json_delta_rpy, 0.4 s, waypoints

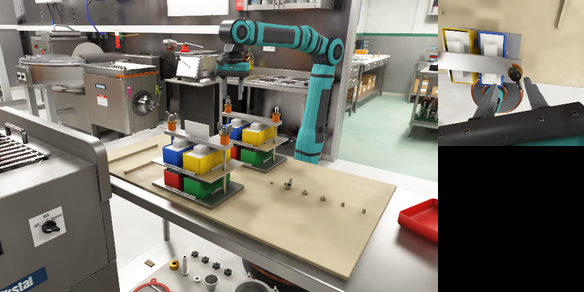R 448 -250 236, 0 0 -100, 3 -100 0, 48. Base. Camera 1561 106 465, -88 -32 -34, -35 94 1

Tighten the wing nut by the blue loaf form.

{"arm": {"position": {"x": -3.2, "y": 30.5, "z": 0.1}, "rotation": {"roll": 0.0, "pitch": 0.0, "yaw": 10.7}}}
